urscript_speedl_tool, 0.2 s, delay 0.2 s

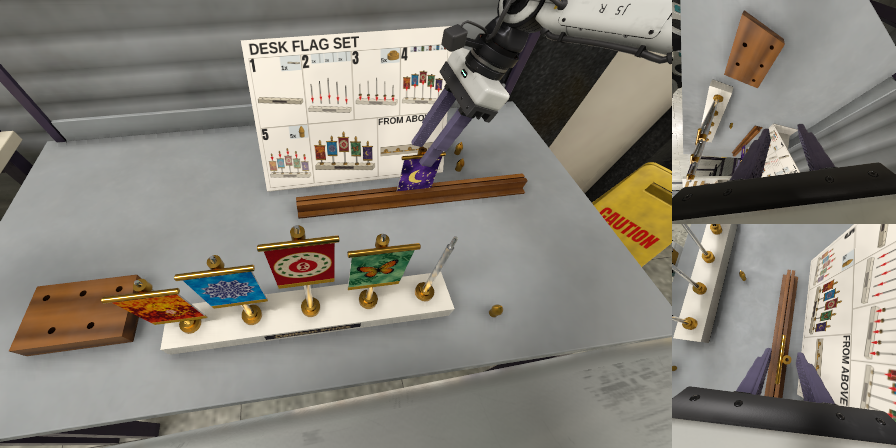R 170 415 466, -34 94 -5, -14 0 99, 46. L -472 288 243, 45 74 50, -75 0 66, 51. Base. Head -10 55. Camera 551, 0 82 57, 100 0 0

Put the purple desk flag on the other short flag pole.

speedl(in_tool([-0.002, -0.004, 0.008, 0.00, 0.00, 0.00]), a=5) # right
rq_move(164) # right
speedl(in_tool([0.000, 0.000, 0.000, 0.00, 0.00, 0.00]), a=5) # left
rq_move(154) # left
set_base([0.000, 0.000, 0.00])
set_head([0.00, 0.00])
